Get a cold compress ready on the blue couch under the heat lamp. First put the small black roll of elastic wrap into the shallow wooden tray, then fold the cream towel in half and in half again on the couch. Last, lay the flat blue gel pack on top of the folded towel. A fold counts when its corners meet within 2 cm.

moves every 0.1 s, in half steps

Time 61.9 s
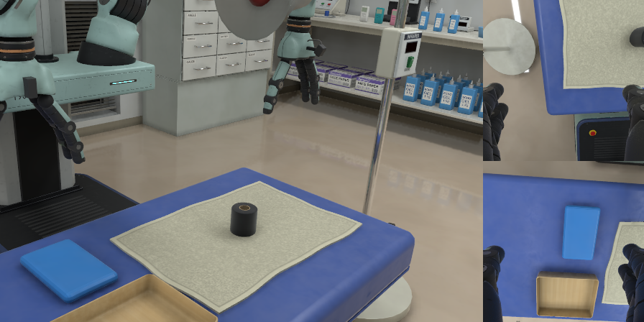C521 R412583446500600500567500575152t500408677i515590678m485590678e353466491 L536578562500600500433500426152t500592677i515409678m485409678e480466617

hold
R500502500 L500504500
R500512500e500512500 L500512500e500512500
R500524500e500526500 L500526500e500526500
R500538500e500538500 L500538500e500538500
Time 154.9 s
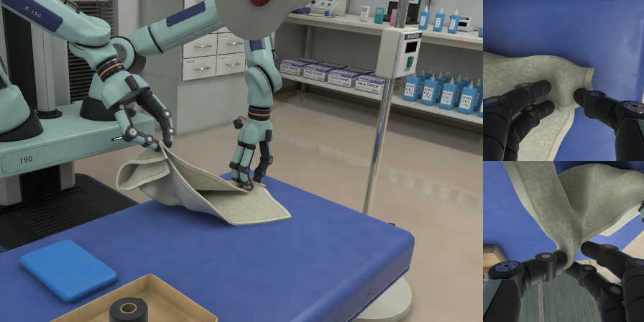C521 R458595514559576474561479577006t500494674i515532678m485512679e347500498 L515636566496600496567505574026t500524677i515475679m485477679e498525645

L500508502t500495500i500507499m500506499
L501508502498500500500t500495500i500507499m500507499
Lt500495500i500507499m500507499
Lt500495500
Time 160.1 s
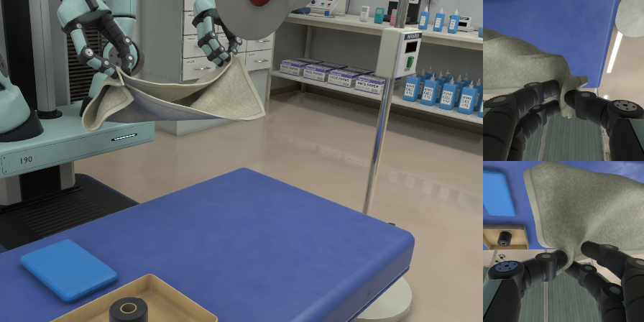C521 R435555515554580472560487579005t500494674i515532678m485512679e315475556 L492555579534580450572512568003t500512675i515487676m485487677e405474670

hold
hold
hold
hold
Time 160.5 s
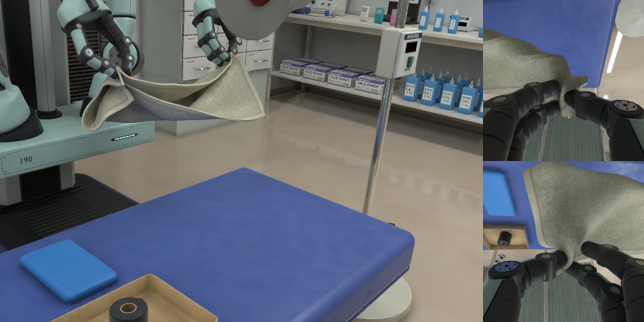C521 R435555515554580472560487579005t500494674i515532678m485512679e315475556 L492555579534580450572512568003t500512675i515487676m485487677e405474670

hold
hold
hold
hold
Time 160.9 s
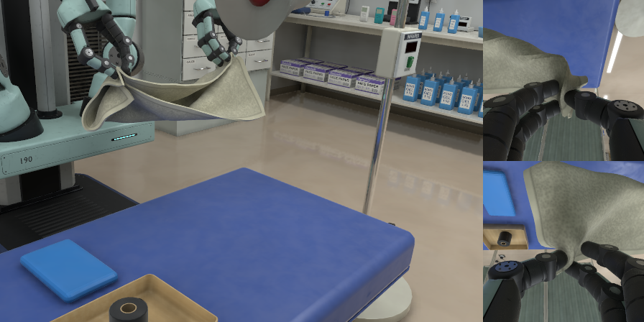C521 R435555515554580472560487579005t500494674i515532678m485512679e315475556 L492555579534580450572512568003t500512675i515487676m485487677e405474670

hold
hold
hold
R500508500t500483504i500486500m500508499 L509484498498500500500
R500518500t500476504i500490500m500513498 L516470494496500499500
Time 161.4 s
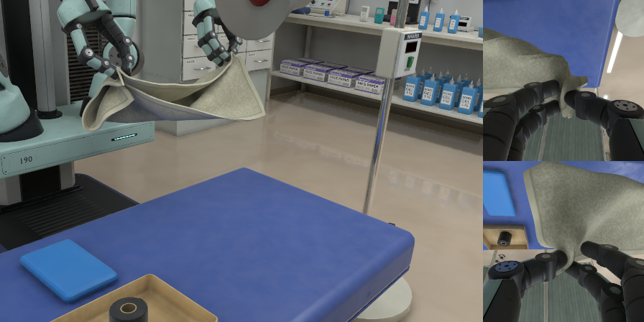C521 R435556515554580472560487579006t500493674i515530678m485512679e315475556 L493554579534579450572513568003t500512675i515487676m485487677e405474670

R496528493502500500500t500470503i500496499m500519497 L520464493496502499500
R485536484503500503500i500505499m500517499 L520466493
R473542468506504508500t500491500i500510500m500511501 L521464491497502497500
R460544455510506511500t500496499i500510500m500508501 L521462491e507500496
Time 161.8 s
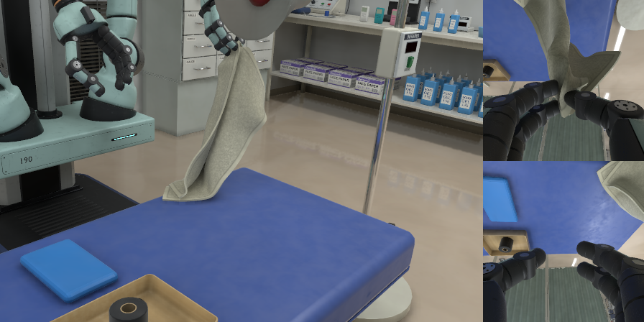C521 R432563511551582473562487578043t500464677i515528678m485531677e316475553 L497547577534578447573513567003t500512675i515487676m485487677e408474671

R456548446511506513500t500499500m500504501 L521462491497502497500e508500494
R460550445509504513500i500504500 L521464491497502497500
R469556445509504513500 L520466493497502497500
R475560444507504512500 L520464493497502497500
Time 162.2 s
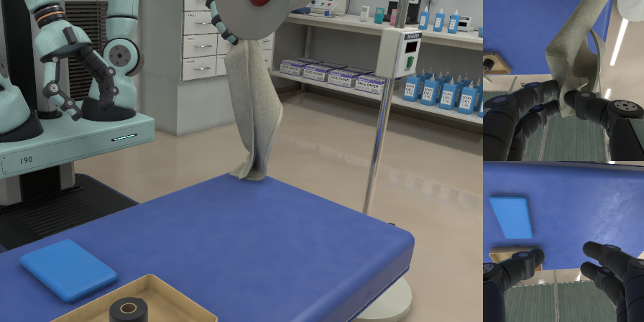C521 R424574500543587478565486575049t500463677i515535678m485535678e318476544 L502539575535576445574513566003t500512675i515487676m485487677e410474670

R485564445505502512500 L521464491
R494566449506502510500 L520466493496502499500
R498568450504502509500 L520464493496502499500
R498568450504500509500 L520464493497502497500
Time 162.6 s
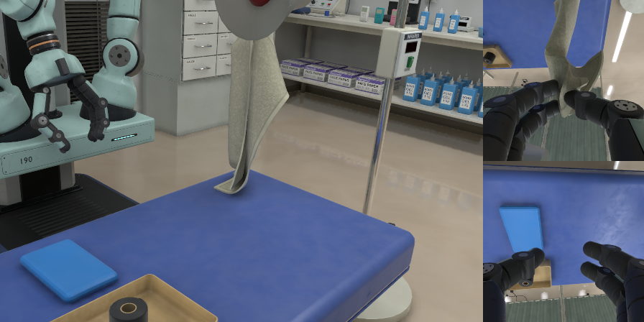C521 R421588489536591482567488573049t500463677i515535678m485535678e322482526 L506532574535575443575514565003t500512675i515487676m485487677e414475670

R500568451504500509500 L521464491497502497500
R499564454504500509500 L518466492
R501540471e514528452 L512478495
R499514489500500502500 L504492499
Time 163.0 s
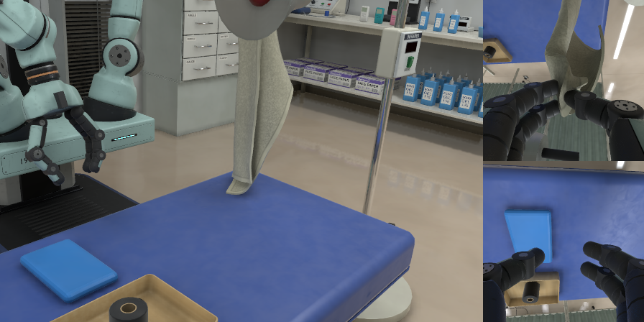C521 R421600481531594485567489573049t500463677i515535678m485535678e326489511 L510526572535574442576514564003t500512675i515487676m485487677e417475670

hold
hold
hold
hold
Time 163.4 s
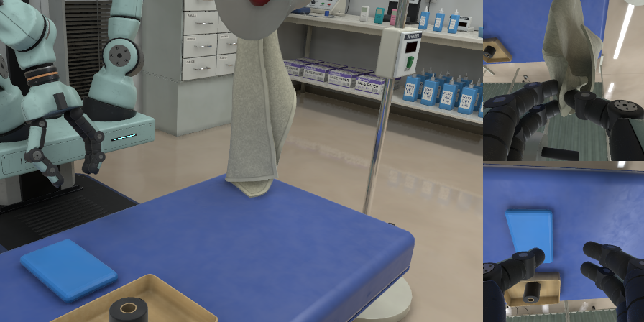C521 R421600480531594484568490573049t500463677i515535678m485535678e326489511 L510525572535573442576514564003t500512675i515487676m485487677e417475670

hold
hold
hold
hold
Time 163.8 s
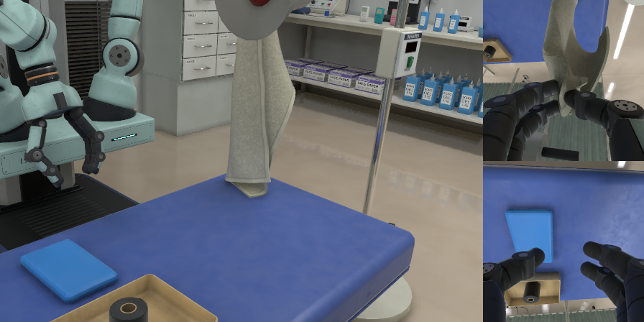C521 R421600480531594484568490573049t500463677i515535678m485535678e326489511 L510525572535573442576514564003t500512675i515487676m485487677e417475670

hold
hold
hold
hold
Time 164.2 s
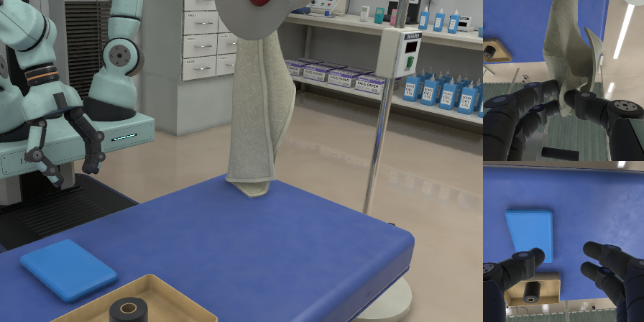C521 R421600480531594484568490573049t500463677i515535678m485535678e326489511 L510525572535573442576514564003t500512675i515487676m485487677e417475670

hold
hold
hold
hold
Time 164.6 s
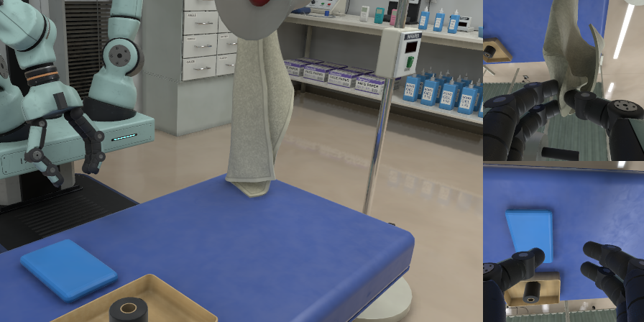C521 R421600480531594484568490573049t500463677i515535678m485535678e326489511 L510525572535573442576514564003t500512675i515487676m485487677e417475670

hold
hold
hold
hold
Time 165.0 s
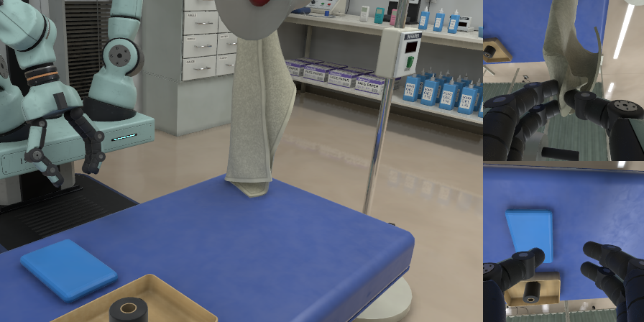C521 R421600480531594484568490573049t500463677i515535678m485535678e326489511 L510525572535573442576514564003t500512675i515487676m485487677e417475670

hold
hold
hold
L501482521500502498500
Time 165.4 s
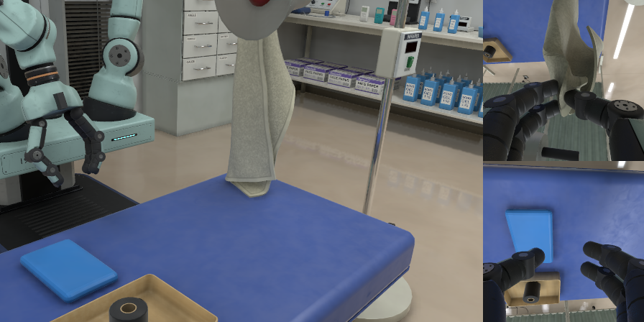C521 R421600480531594484568490573049t500463677i515535678m485535678e326489511 L510525572535573442576514564003t500512675i515487676m485487677e417475670

L501462544
R500500500 L498452555500504498500
L497460545500506498500
L497496495500508498500
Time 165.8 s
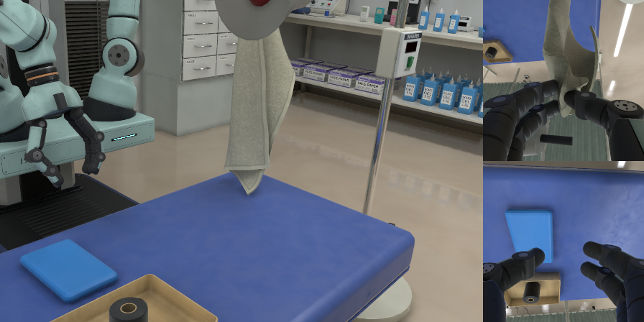C521 R421600480531594484568490573049t500463677i515535678m485535678e326489511 L509517582535573441578513562003t500512675i515487676m485487677e412475672

L494534443500508500500e533500490
L493560414500508502500e553500485
L492562409500510502500e565504488
L490562409500510502500
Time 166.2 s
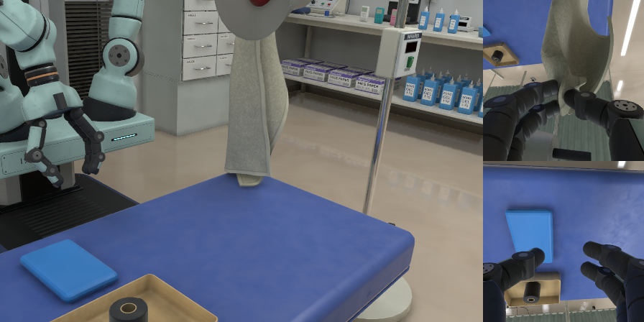C521 R421600480531594484568490573049t500463677i515535678m485535678e326489511 L508527567530573439581513557002t500512674i515487677m485487677e422475670

L491564407498508501500
L490564409498508501500
L492564411498510500500
L492566411498510500500
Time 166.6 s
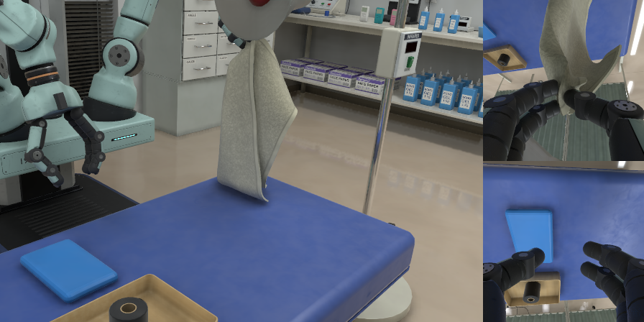C521 R421600480531594484568490573049t500463677i515535678m485535678e326489511 L506540548526574438585514552002t500511674i515487677m485487677e442480667

L490568409496508499500
L490570411497508497500
L491572413499508498500
L491572415499508498500
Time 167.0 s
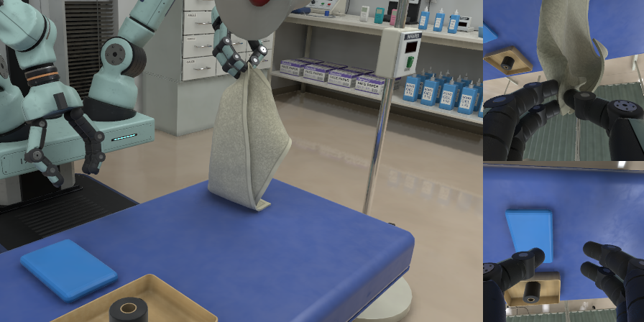C521 R421600480531594484568490573049t500463677i515535678m485535678e326489511 L504555530522573435588514546002t500511674i515487677m485487677e461487658

L492574418499508496500
L492574418497508495500
L492576418497508495500
L491576419499508496500
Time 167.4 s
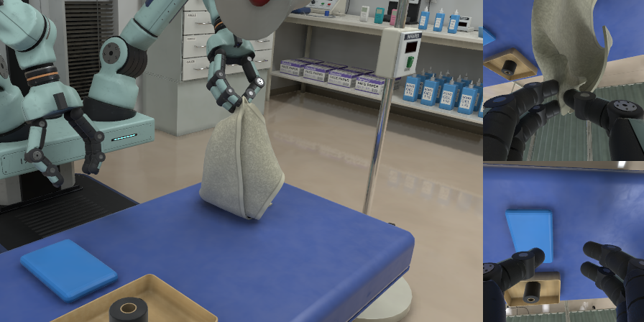C521 R421600480531594484568490573049t500463677i515535678m485535678e326489511 L502570513520572434590513541002t500511674i515487677m485487677e471494642

L491574419499508496500
L491572419499508496500
L491572419501506496500
L491572421501506496500
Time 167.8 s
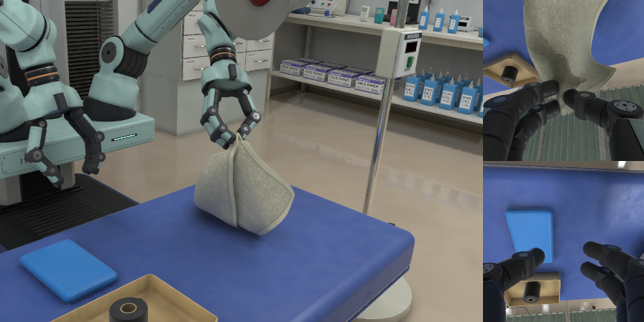C521 R421600480531594484568490573049t500463677i515535678m485535678e326489511 L500584498518572433593511536002t500511674i515486677m485487677e476502624

L493570422501506494500
L495570422503506495500
L493568422503506495500
L492568424503506495500
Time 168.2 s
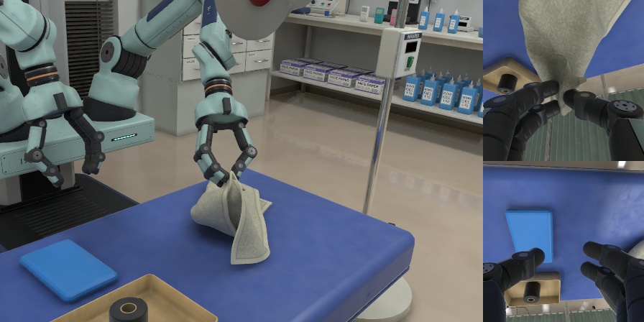C521 R421600480531594484568490573049t500463677i515535678m485535678e326489511 L498600480517574435594507532002t500511674i515487677m485487677e478514607

L492566424505506495500
L492568424505506495500
L493568422505506495500
L493568422503506495500
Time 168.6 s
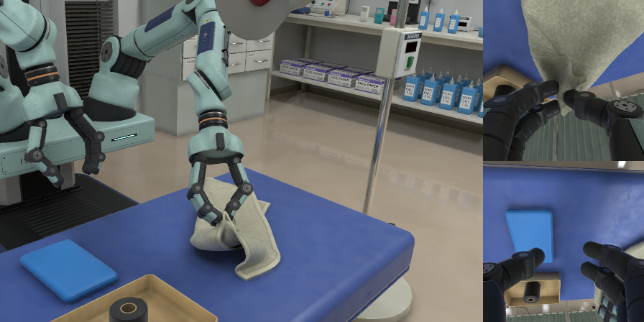C521 R421600480531594484568490573049t500463677i515535678m485535678e326489511 L497615464516576437596503528002t500511674i515487677m485487677e477529590

L492568424503506495500
L494566426505506495500
L493560428505506497500
L496542451
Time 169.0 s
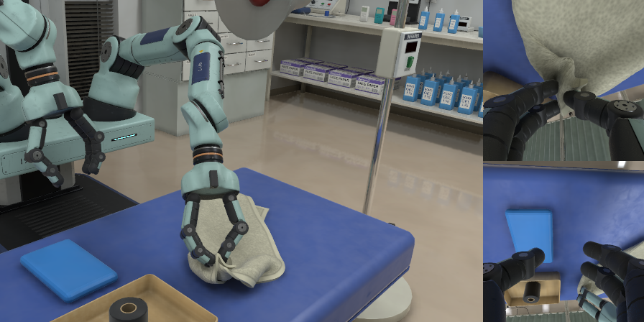C521 R421600480531594484568490573049t500463677i515535678m485535678e326489511 L495628449515578440597500523002t500511674i515486677m485487677e472548575

hold
Lt500478489
L500500500499500498500
hold
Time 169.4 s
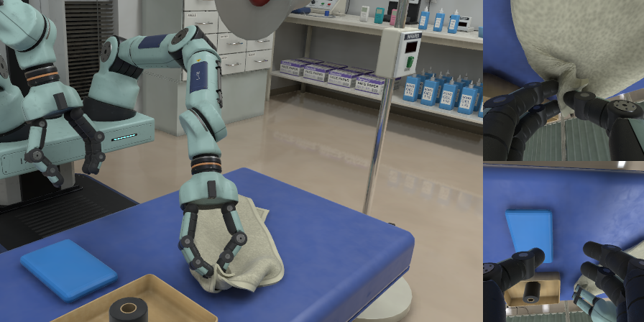C521 R421600480531594484568490573049t500463677i515535678m485535678e326489511 L495630447515578440597499523002t500511674i515486677m485487677e471551573

hold
hold
Lt500481490i500516493m500518492
L500498500t500496496i500503497m500504496
L500496500t500515501i500487500m500487500
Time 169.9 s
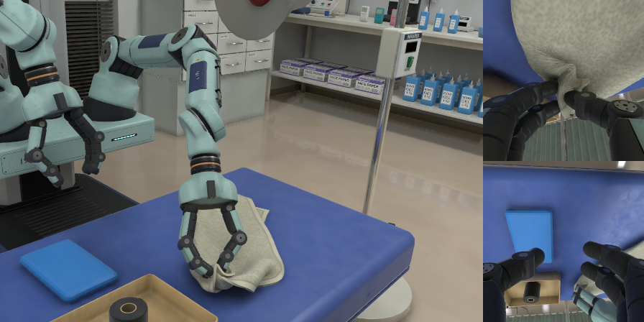C521 R421600480531594484568490573049t500463677i515535678m485535678e326489511 L495630447515578439597499523005t500513674i515485677m485485677e470551573

L500494498t500523502i500481501m500481500
L500494498t500524503i500480502m500479502
L500490502t500513502i500489501m500488501
L496466517t500504500i500496500m500496500
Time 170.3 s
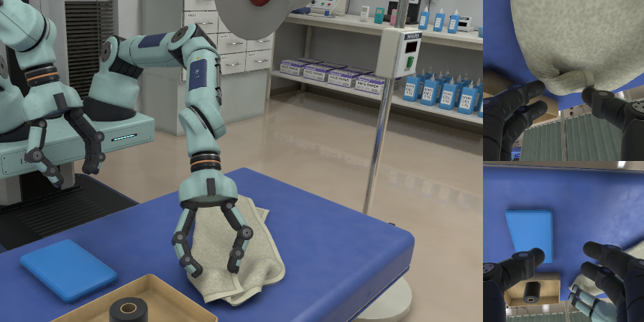C521 R421600480531594484568490573049t500463677i515535678m485535678e326489511 L494628447515578439597499523048t500536677i515466678m485466678e470550573

L494440532t500499500e518442535
L493426546501498502500m500501500
L494432556503496505500
L497448576504490509500
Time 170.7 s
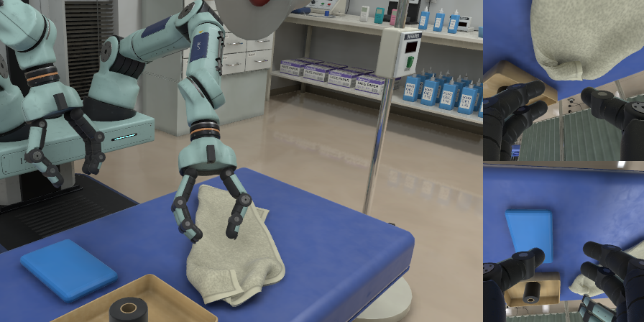C521 R421600480531594485568490573049t500463677i515535678m485535678e326489511 L493614457515578440597500525046t500535677i515466678m485466678e474536582

L505466596507482514500
L509486610508478518500
L510494614509476521500
L512502615509474521500
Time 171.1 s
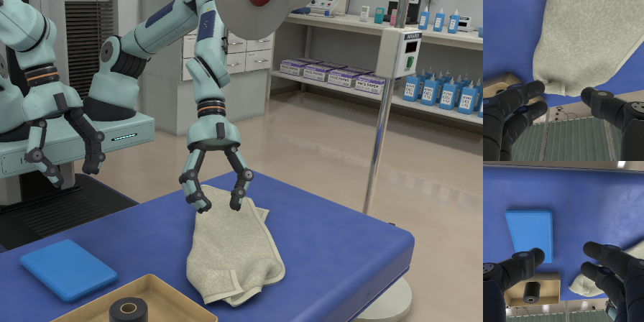C521 R421600480531594485568490573049t500463677i515535678m485535678e326489511 L495611480515583446591511541046t500535677i515466678m485466678e478521597

L514504615512474519500
L514506617514474520500
L514508615515472520500e512468567
L514512615516472517500e510474560
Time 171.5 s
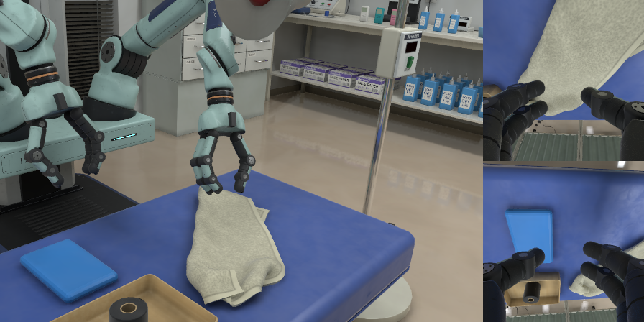C521 R421600480531594485568490573049t500463677i515535678m485535678e326489511 L498612504513589456579518559046t500535677i515466678m485466678e480512612

L515516613519472515500e503476554
L517518614521472516500e499478545
L517522612523472514500e498482539
L517522612525472515500
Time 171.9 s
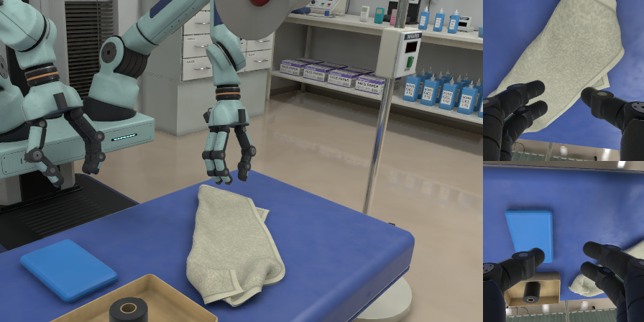C521 R421600480531594484568490573049t500463677i515535678m485535678e326489511 L502616527512595471564515575046t500535677i515466678m485467678e480507623

L517524612525472515500
L517524612525474515500
L515522603524474512500
L510514566516484508500
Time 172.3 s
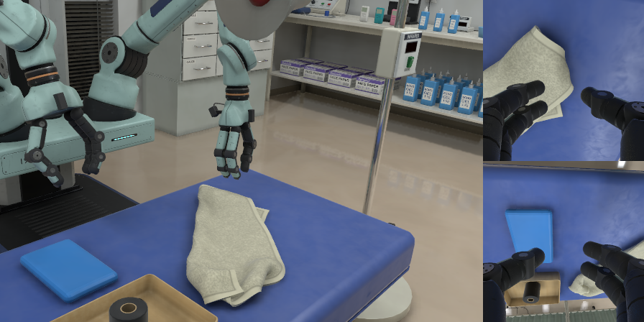C521 R421600480531594484568490573049t500463677i515535678m485535678e326489511 L505621550507599488548507587046t500535677i515466678m485467678e480504630

hold
L501502502502498500500
hold
L500500500
hold
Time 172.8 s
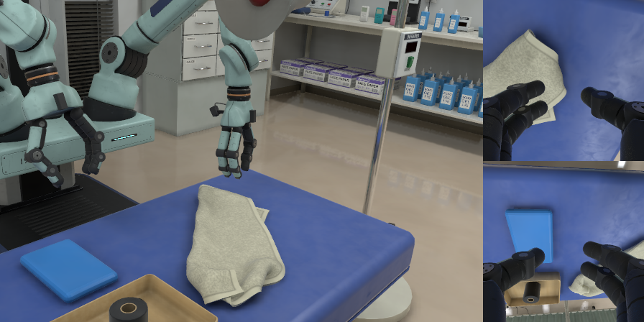C521 R421600480531594484568490573049t500463677i515535678m485535678e326489511 L505621551507599490547506588046t500535677i515466678m485467678e480504630

R519502499505512497500t500501500 Lt500502500i500498500m500498500
R552506497514530493500t500505499i500497500m500497500
R578510495521544491500t500502500i500499500m500499500 Li500499500
R586512493521550489500t500503500i500498500m500498500
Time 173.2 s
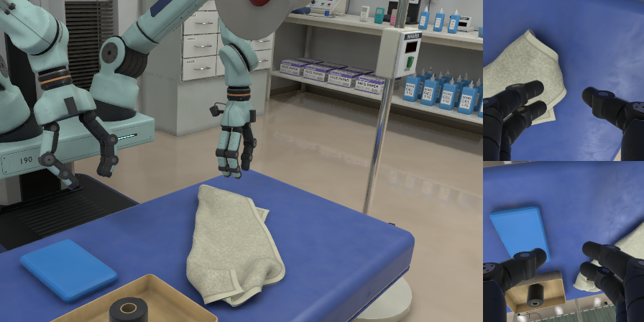C521 R430602480532594487579481558045t500466676i515534678m485534678e332493505 L505621551507599490547506588049t500537677i515465678m485465678e480504630

R586512493522550487500t500499500m500500501
R586512495522550487500t500499500m500500501
R584512494522550487500m500500499
R586510495522550487500m500500499
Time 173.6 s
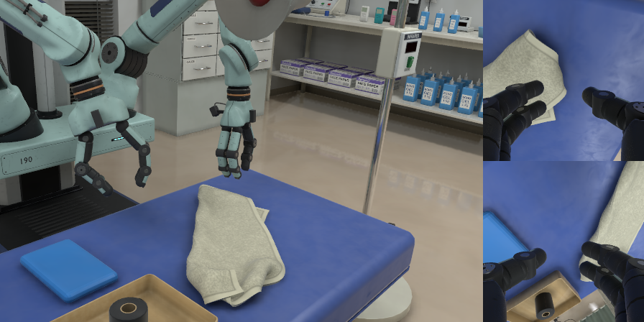C521 R448604478535593490592468522045t500465676i515533678m485534678e345500498 L505621551507599490547506588050t500537677i515465678m485465678e480504630

R586512495522550487500
R586514495522550487500e562534483
R585516497521550489500e563534487
R587520497521550489500e568534492
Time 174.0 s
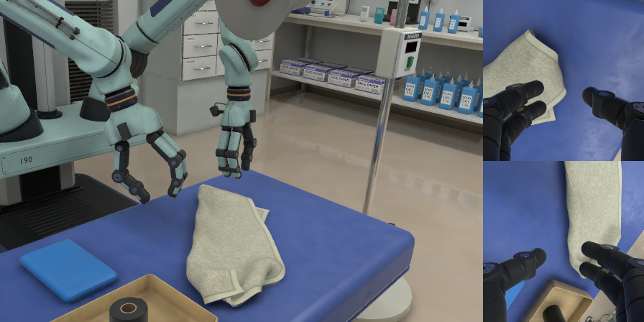C521 R466607477539592491590460482045t500465676i515533678m485534678e359507494 L505621551507599490547506588050t500537677i515465678m485465678e480504630

R589522500521550489500e573534498
R588526502521550489500e574538502
R589528506523550491500 L495510495499496504500
R591532509525550492500 L488526483497490512500
